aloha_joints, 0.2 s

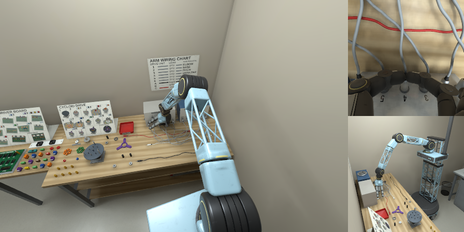R joints 11 72 16 76 -29 22 -65, 898 -14 53, 23 4 -97, 11 99 7, 0, tips 0 -14 158, 30 125 156, 0 9 161, -30 123 158. Torso joints 722. Base. Camera 17 178 1075, 67 -22 -71, -31 -95 0
[0.201, 1.261, 0.274, 1.321, -0.511, 0.387, -1.136, 0.00, 0.000, -0.014, 0.158, 0.030, 0.125, 0.156, 0.000, 0.009, 0.161, -0.030, 0.123, 0.158, 0.722, 0.000, 0.000, 0.000]

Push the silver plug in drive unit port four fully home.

[0.202, 1.263, 0.276, 1.320, -0.511, 0.388, -1.138, 0.00, 0.000, -0.010, 0.156, 0.030, 0.127, 0.155, 0.000, 0.002, 0.157, -0.030, 0.127, 0.155, 0.722, 0.000, 0.000, 0.000]
